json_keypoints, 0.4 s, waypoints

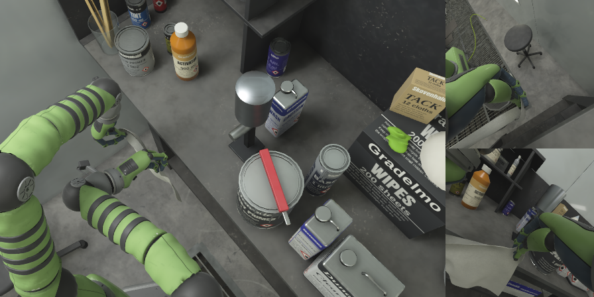R 453 343 126, 43 -7 -90, 90 0 44, 0, tips 13 35 146, 24 45 145, 6 46 144. L 446 529 63, 40 -4 -92, 91 -9 40, 0, tips 9 -43 144, 24 -41 144, 6 -55 143. Camera 344 -68 1182, 25 29 -92, 77 -64 0
{"right": {"points": [401.3, 351.4, 233.9, 444.4, 342.8, 121.8, 462.4, 342.8, 130.5], "thumb": [13.2, 34.9, 145.5], "index": [23.7, 45.4, 145.1], "middle": [6.0, 45.7, 143.9]}, "left": {"points": [397.7, 534.0, 173.2, 455.0, 528.3, 67.4, 436.7, 530.0, 59.3], "thumb": [8.7, -43.4, 144.5], "index": [23.6, -40.8, 143.6], "middle": [6.1, -55.0, 142.6]}}

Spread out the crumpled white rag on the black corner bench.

{"right": {"points": [377.4, 366.1, 275.0, 420.5, 357.5, 162.9, 438.5, 357.5, 171.6], "thumb": [15.6, 50.3, 143.9], "index": [20.1, 33.4, 139.6], "middle": [6.2, 40.9, 141.0]}, "left": {"points": [375.4, 563.8, 170.5, 424.5, 530.4, 65.7, 406.0, 532.2, 58.4], "thumb": [15.8, -53.3, 143.5], "index": [19.8, -32.8, 139.7], "middle": [6.1, -52.0, 141.6]}}
